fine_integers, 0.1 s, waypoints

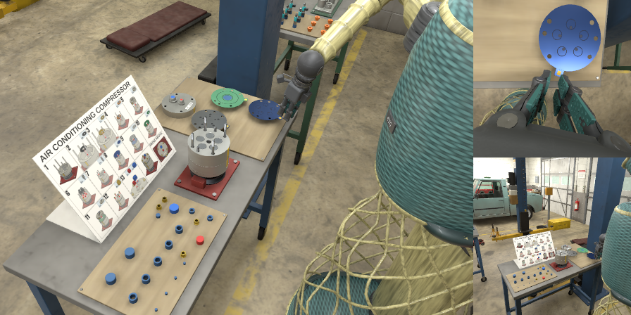R 366 -460 67, 18 -12 -98, -61 -79 -1, 17. Camera 567 762 991, -2 -72 -69, -100 -4 7
36565,-45981,6665,29016,-9862,3322,1693

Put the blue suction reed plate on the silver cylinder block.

36081,-46466,6199,28680,-10439,3297,1693
